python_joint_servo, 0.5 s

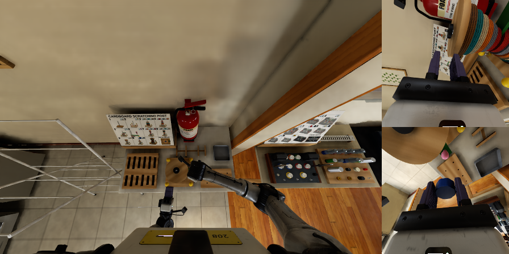R joints 11 19 -68 112 18 -98 8, 240 -27 296, 0 -1 -100, 89 -46 0, 39. L joints -28 22 -54 82 -125 -68 45, 146 124 250, 100 -9 0, 0 -1 -100, 24. Torso joints 699. Base. Head 0 69. Camera 216 0 1074, 36 0 -93, 0 -100 0
right.servo_j([0.200, 0.339, -1.191, 1.953, 0.309, -1.708, 0.147])
right.gripper.move(0.039)
left.servo_j([-0.495, 0.377, -0.935, 1.429, -2.181, -1.187, 0.788])
left.gripper.move(0.024)
torso.move(0.699)
base.move(0.000, 0.000, 0.000)
head.move(0.001, 1.201)

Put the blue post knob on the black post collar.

right.servo_j([0.227, 0.075, -1.202, 1.734, 0.244, -1.741, 0.291])
right.gripper.move(0.034)
left.servo_j([-0.496, 0.378, -0.935, 1.433, -2.181, -1.186, 0.786])
torso.move(0.698)
